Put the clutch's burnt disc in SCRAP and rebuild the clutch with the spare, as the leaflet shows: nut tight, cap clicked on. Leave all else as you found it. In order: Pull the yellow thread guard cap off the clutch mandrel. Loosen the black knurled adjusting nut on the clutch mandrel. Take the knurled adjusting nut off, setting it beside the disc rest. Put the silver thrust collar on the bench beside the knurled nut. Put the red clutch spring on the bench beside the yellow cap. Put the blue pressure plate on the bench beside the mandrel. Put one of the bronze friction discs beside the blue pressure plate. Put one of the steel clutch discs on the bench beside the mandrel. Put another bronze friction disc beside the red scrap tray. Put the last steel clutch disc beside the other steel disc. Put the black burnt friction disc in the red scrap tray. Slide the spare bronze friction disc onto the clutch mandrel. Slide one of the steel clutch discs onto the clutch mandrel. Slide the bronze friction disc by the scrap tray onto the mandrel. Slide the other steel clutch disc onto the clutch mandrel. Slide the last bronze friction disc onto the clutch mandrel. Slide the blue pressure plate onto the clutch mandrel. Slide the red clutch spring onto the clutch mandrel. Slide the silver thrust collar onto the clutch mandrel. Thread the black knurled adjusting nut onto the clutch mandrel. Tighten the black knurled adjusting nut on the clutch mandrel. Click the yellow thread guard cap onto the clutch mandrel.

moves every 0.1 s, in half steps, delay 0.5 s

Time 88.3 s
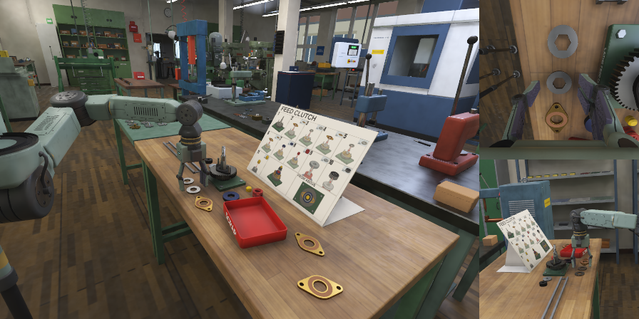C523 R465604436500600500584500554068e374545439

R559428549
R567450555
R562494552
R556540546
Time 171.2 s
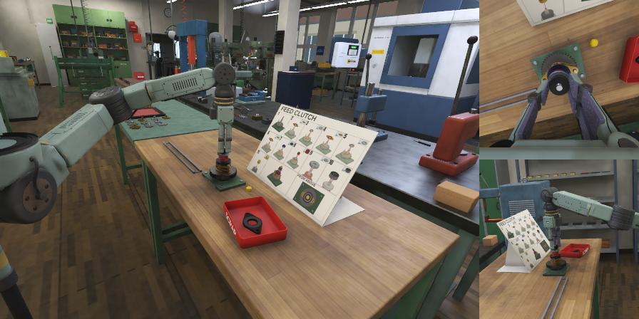C523 R489578457500600500515500401034e405541439

R499500498500608500500
R499500498500608500500
R499500498500608500500e500496500
R499500498500608500500e497486497
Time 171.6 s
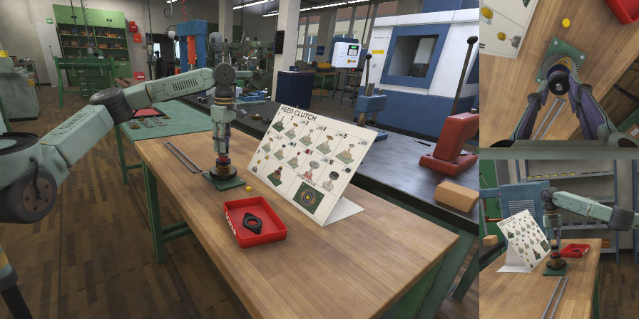C523 R489578457500600500441500419034e405542439

R499500498500606500500
R499500498500606500500
R500500500500610500500
R498500501500610500500
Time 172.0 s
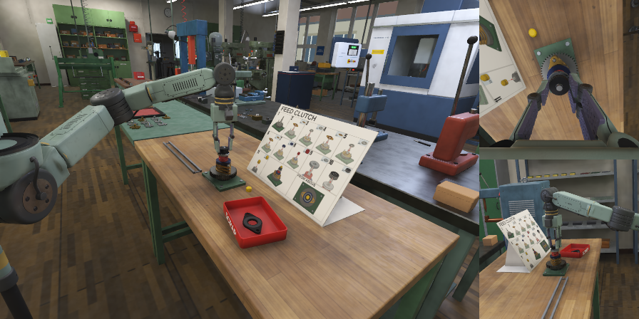C523 R490578457500600500401500484034e405542439

R498500501500600500500
R498500501500564500500
R500500500500524500500
hold
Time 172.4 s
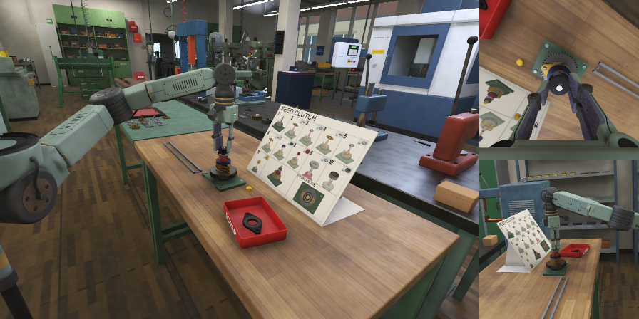C523 R490578457500600500419500558034e405542439

hold
R498500501500484500510
R498500501500462500508
R498500501500430500500
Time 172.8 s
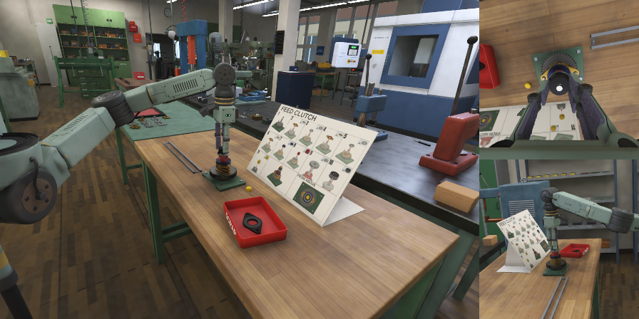C523 R490578457500600500463500593034e405544439

R500500500500404500500
R502500499500390500500
R500500500500386500500
R500500500500386500500
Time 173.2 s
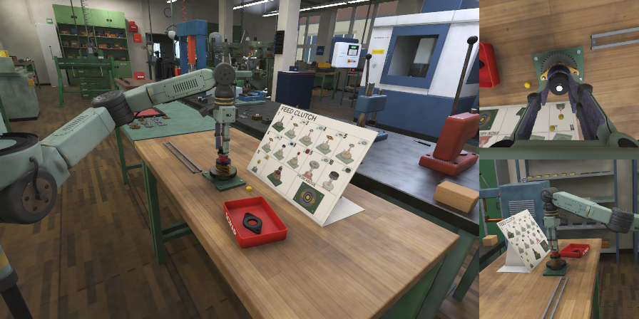C523 R489578457500600500457500590036e405544440

R500500500500384500500
R500498500500384500500
R500500500500386500500
R500500500500384500500
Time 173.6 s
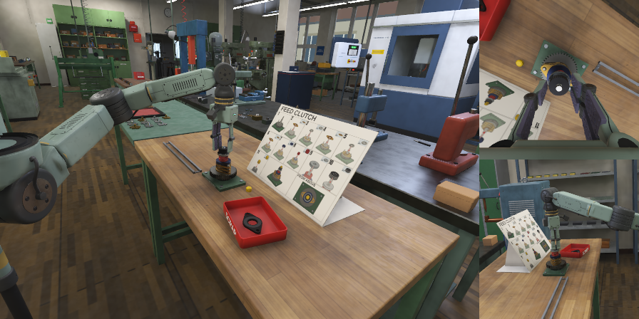C523 R490578457500600500409500542042e405542439

R500500500500386500500
R500500500499384498500
R500500500499384498500
R500500500500384500500e496472489
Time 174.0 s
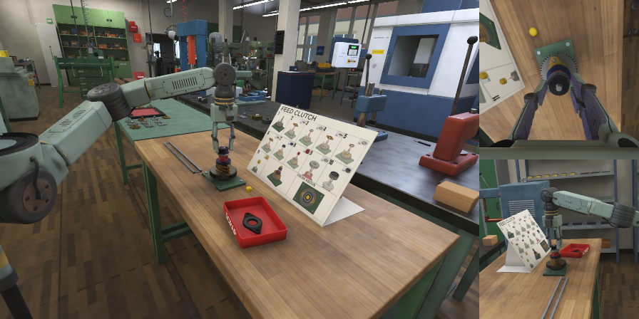C523 R489578457500600500408500461042e404539438

R500500500500386500500
R500498500500386500500e501488496
R500498500500386500500e500502500
R500500500500384500500
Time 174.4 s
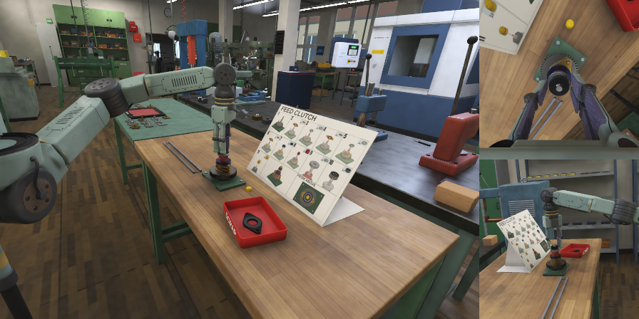C523 R490578457500600500467500406042e403535437

R500500500500384500500e501504502
R500500500500388500500
R500502500500384500500e500500500
R500500500500384500500e501504502
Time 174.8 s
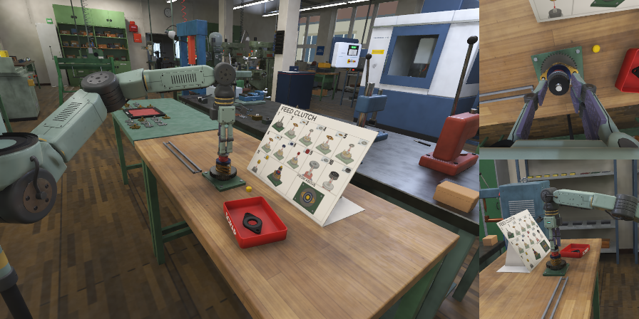C523 R490578457500600500547500412042e403531435

R500500500500386500500
R498500501500384500500e501502502
R500498500500384500500e501504502
R500500500500388500500
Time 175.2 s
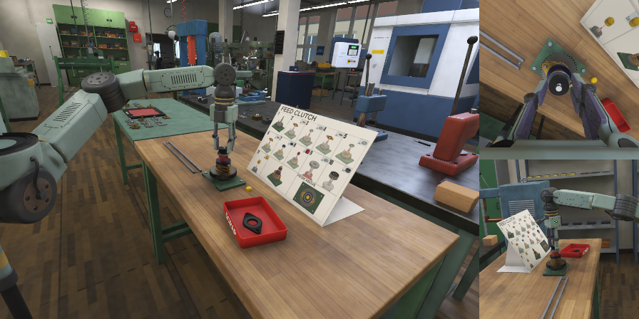C523 R490578457500600500597500475042e403531435

R500500500500394500500
R500500500500430500500
R500500500
R500500500500496500500
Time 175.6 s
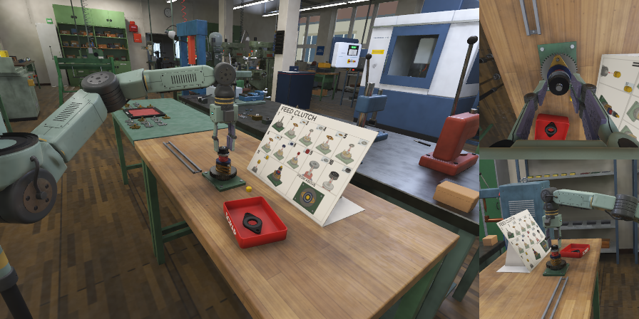C523 R489578457500600500584500555042e403531435

hold
hold
R500500500500516500486
R500500500500538500500
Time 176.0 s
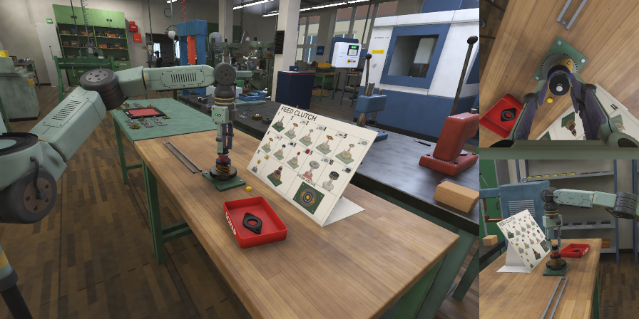C523 R490578457500600500538500593042e403529434

R500500500500570500500
R500500500500596500500
R500500500500610500500
R500500500500614500500
R500500500498614501490
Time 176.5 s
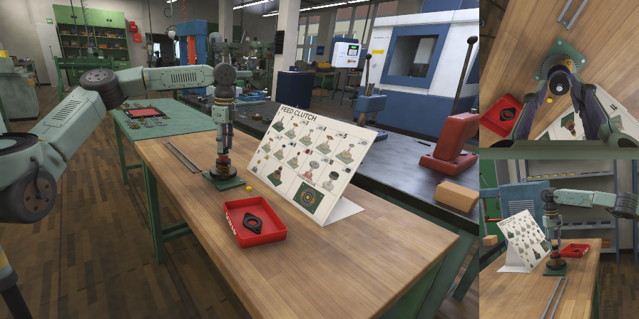C523 R489578457500600500541500591041e403529434

R500500500498612501500
R500500500500614500500
R500500500500614500500
R500500500500616500500
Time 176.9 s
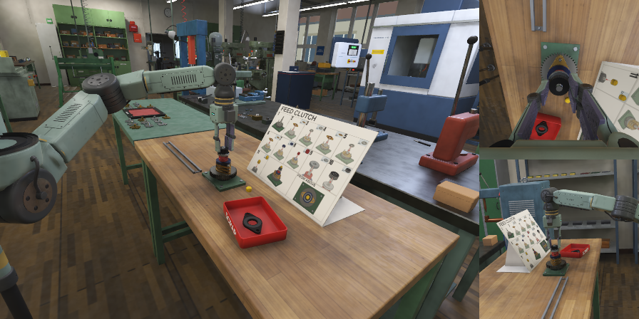C523 R489578457500600500587500550035e403532436

R500500500500614500500
R500500500500616500500
R500500500500614500500
R500500500500616500500
